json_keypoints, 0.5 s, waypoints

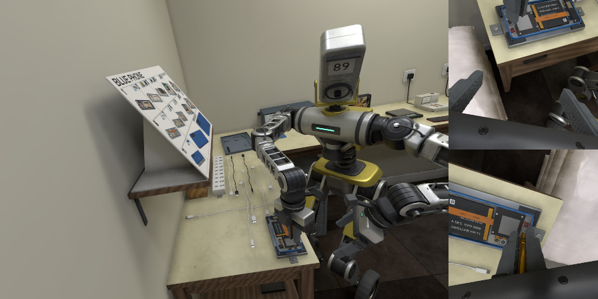R 488 113 61, 0 0 -100, 11 99 0, 9. L 409 213 67, 25 -56 -79, -92 -40 0, 107. Base. Camera 899 425 612, -51 -75 -41, -77 62 -17
{"right": {"points": [487.0, 113.1, 180.8, 486.0, 98.8, 60.7, 489.1, 127.8, 60.8]}, "left": {"points": [379.0, 281.0, 161.5, 350.0, 188.0, 66.8, 467.0, 238.7, 67.1]}, "base": [0.0, 0.0, 0.000]}

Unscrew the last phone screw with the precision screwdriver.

{"right": {"points": [492.1, 110.9, 179.5, 488.2, 102.0, 59.5, 497.0, 119.9, 59.5]}, "left": {"points": [378.9, 280.9, 161.5, 350.1, 188.0, 66.7, 467.0, 238.6, 67.1]}, "base": [-0.1, 0.0, 0.000]}
